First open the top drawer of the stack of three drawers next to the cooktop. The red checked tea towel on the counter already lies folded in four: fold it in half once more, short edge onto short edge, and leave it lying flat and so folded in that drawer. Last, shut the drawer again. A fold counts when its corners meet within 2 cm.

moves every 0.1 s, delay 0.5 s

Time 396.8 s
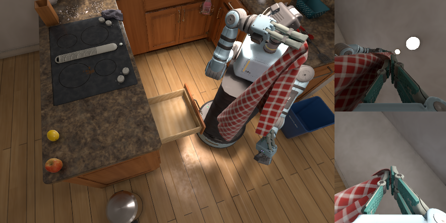C564 R602606362567482428448419471002e557674390 L614699318472408528560460430002e657750355

hold
hold
hold
hold
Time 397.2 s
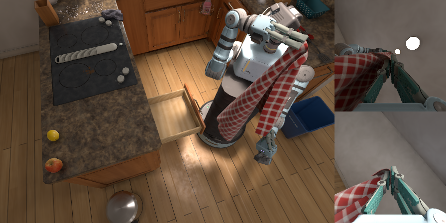C564 R602606362567482428448419471002e557674390 L614699318472408528560460430002e657750355

R488500499500500498500 L504489497497496497500
R476501499501500496500 L508478493493492495500
R470502498501499495500 L509472489491490493500
R470502498501500495500 L509471488492489493500
R470502498501500495500 L510470488492489493500
R470502498501500495500 L511469489491489494500
R470502498501500495500 L510470490491488494500
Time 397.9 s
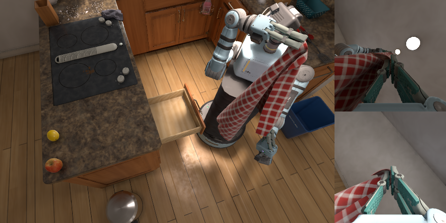C564 R601606362567482428447420471002e555675391 L614697317470409529561459432002e658749354

R470502497501500495500 L507470491491488493500
R470503498501500494500 L504469494490488494500
R469504499501501494500 L502468497489488495500
R469504501501502494500 L500469499488488496500
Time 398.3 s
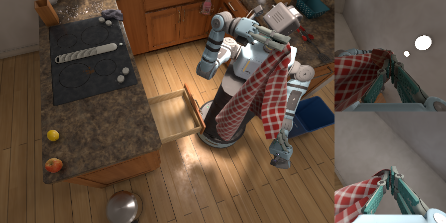C564 R588607361566479428442425469002e546678395 L618685312456417535564444448002e666744347

R469502502501502493500 L499470501487488496500
R469503503501502493500 L496469503486488496500
R470504504501502493500 L495469504486489496500
R468504505501502492500 L494468504485488497500
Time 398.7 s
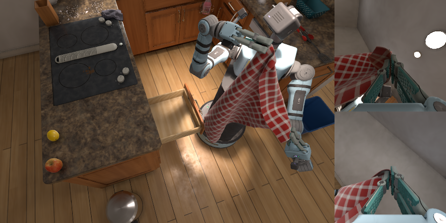C564 R575608360565475428437430467002e539682400 L621672308442428539565431469002e672735340

R468503505501502492500 L494469504486488497500
R469503505501503493500 L494468504486488496500
R470503505500503493500 L494468503486488496500
R470503505500502492500 L493468503486488496500
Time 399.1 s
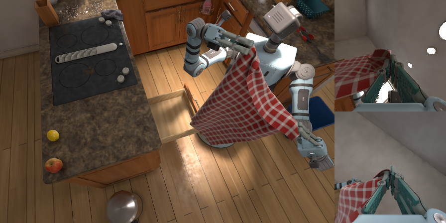C564 R561609361561470426430437468002e532686405 L621659308431440541564423494002e674725335

R470503504501502492500 L493468504486488497500
R470504505501503493500 L494468504486488497500
R471504506501503493500 L494468504486488496500
R472504505501502493500 L495470504487489497500
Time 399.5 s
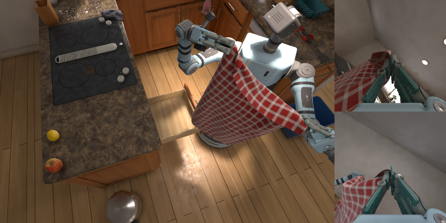C564 R548611363555465424422445469002e526690412 L618645310422452540559422521002e673712332

R476504503500502494500 L496476504490491498500
R485502501500502496500 L497486502494494499500
L499495500
hold
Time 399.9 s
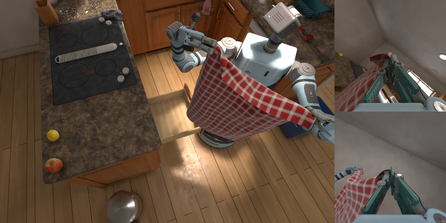C564 R535613365548461422416454471002e522693418 L615632311413465536549427547002e672696331

hold
hold
hold
R500500502
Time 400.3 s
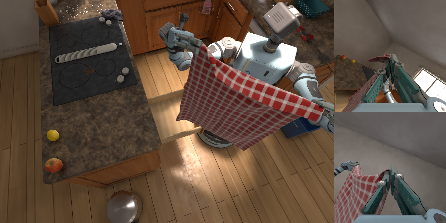C564 R525614367543457421412461473002e520695422 L613622313408473529540433563002e671685333

L499500501
hold
hold
hold
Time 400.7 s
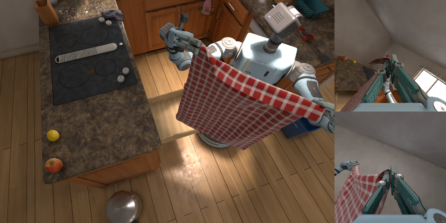C564 R525614366543457420412462473002e520695422 L614622312408473529539433563002e671685333

hold
hold
hold
hold
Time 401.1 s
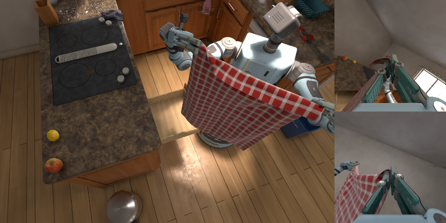C564 R525614367543457420412462473002e520695422 L613622313408473529539433563002e670685333

hold
hold
hold
hold
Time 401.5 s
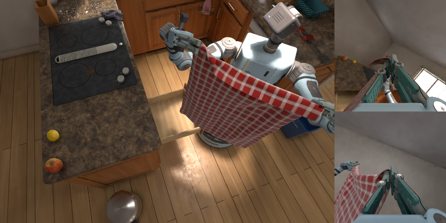C564 R525614366543457420412462473002e520695422 L613622313408473529539433563002e670685333

hold
hold
hold
hold
